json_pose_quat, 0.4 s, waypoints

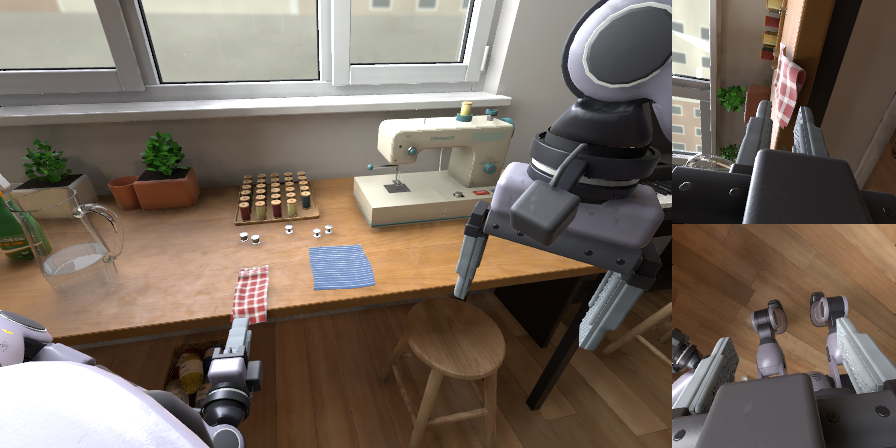R 403 27 1015, 0 0 -100, 0 -100 0, 94. L 356 420 752, 76 65 -3, -3 -2 -100, 24. Camera 132 51 1229, 70 49 -52, 57 -82 0
{"right": {"position": [0.403, 0.027, 1.015], "rotation": [0.000, -1.000, 0.000, 0.000], "gripper": 0.094}, "left": {"position": [0.356, 0.420, 0.752], "rotation": [0.631, -0.652, 0.302, -0.292], "gripper": 0.024}}

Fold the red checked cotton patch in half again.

{"left": {"position": [0.355, 0.419, 0.759], "rotation": [0.601, -0.682, 0.275, -0.313], "gripper": 0.064}}
